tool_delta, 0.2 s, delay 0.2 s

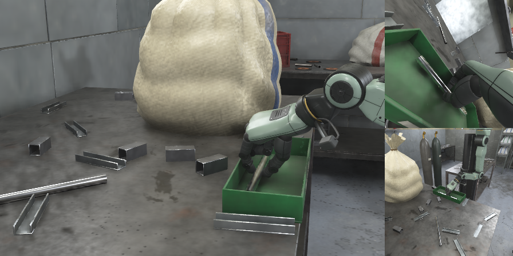R 143 345 926, -3 91 42, -94 -17 29, 1, tips 20 46 148, 21 78 150, 8 54 76, -14 52 68. Camera 373, 0 26 96, 100 1 0

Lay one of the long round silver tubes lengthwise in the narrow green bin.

R501500502500500500501t500499500i500501500m500500500r500500500
